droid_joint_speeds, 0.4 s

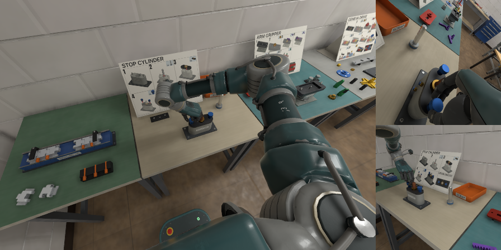R joints 85 34 -108 95 71 -105 159, 512 -189 119, -1 0 -100, -10 -99 0, 20, tips 16 29 124, 24 63 125, 6 65 125, -10 40 66, -21 39 59. Torso joints 811. Base. Head -20 55. Camera 123 -28 672, 54 -20 -82, -34 -94 0

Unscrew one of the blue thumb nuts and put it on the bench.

[0.31, 0.43, -0.45, 0.72, -0.93, 0.86, -1.33, 0.96, 0.000, 0.009, -0.005, 0.000, -0.010, -0.002, 0.000, -0.007, -0.004, 0.000, 0.000, -0.005, -0.001, -0.001, -0.006, -0.009, 0.000, 0.000, 0.000, 0.00, 0.00]
